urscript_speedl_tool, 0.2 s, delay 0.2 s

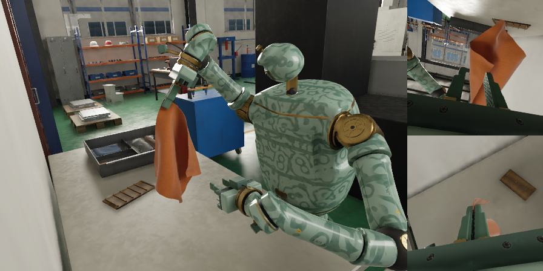R -121 161 783, -55 82 -16, -29 -1 96, 2. L 21 385 683, -48 12 87, -87 0 -49, 32. Base. Camera 570, -2 32 95, 100 7 0

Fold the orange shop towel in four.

speedl(in_tool([0.005, 0.001, 0.009, 0.20, 0.04, -0.26]), a=5) # right
rq_move(255) # right
speedl(in_tool([-0.007, -0.003, 0.022, 0.00, 0.00, 0.00]), a=5) # left
rq_move(181) # left
set_base([0.000, 0.000, 0.00])
